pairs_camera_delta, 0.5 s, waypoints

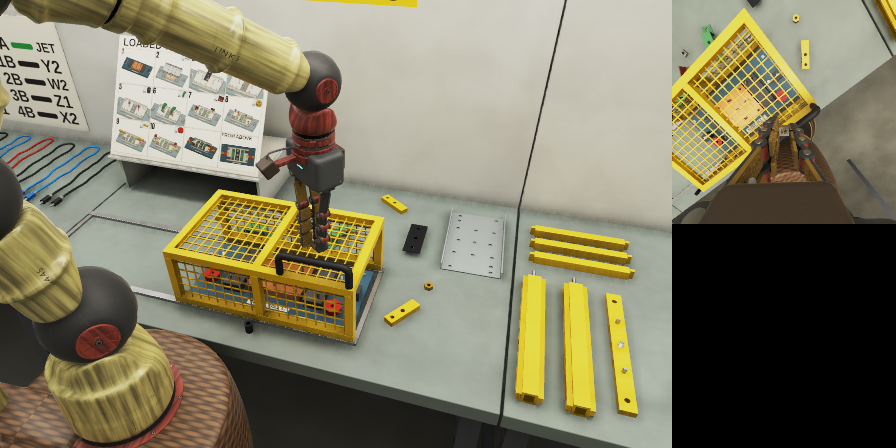R -32 23 904, 0 79 61, 57 50 -65, 15. Camera 1603, -2 -80 -60

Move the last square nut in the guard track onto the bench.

position x=+120 y=+47 z=-21 rotation rx=-0.5 ry=+0.6 rz=-0.7 grip=-7
